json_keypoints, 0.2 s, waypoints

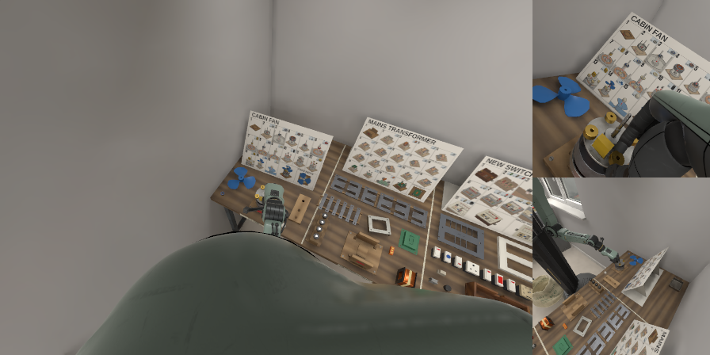R 525 -162 103, 16 4 -99, 88 -45 12, 7, tips 20 37 148, 21 73 150, 8 54 75, -14 52 67. Base. Head -17 57. Camera 96 -21 1001, 52 -16 -84, -30 -95 0
{"arm": {"points": [505.6, -167.2, 221.8, 512.6, -156.3, 101.7, 536.5, -168.6, 105.0], "thumb": [19.7, 37.3, 147.9], "index": [21.3, 73.2, 150.2], "middle": [7.9, 53.8, 75.4], "ring": [-13.7, 52.1, 66.8]}, "base": [0.0, 0.0, 0.000], "head": [-0.302, 1.001]}

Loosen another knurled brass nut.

{"arm": {"points": [506.2, -167.0, 223.6, 513.4, -156.1, 103.6, 537.0, -168.4, 106.9], "thumb": [20.8, 37.9, 147.8], "index": [21.1, 73.4, 149.8], "middle": [7.8, 53.8, 75.3], "ring": [-13.7, 52.1, 68.0]}}
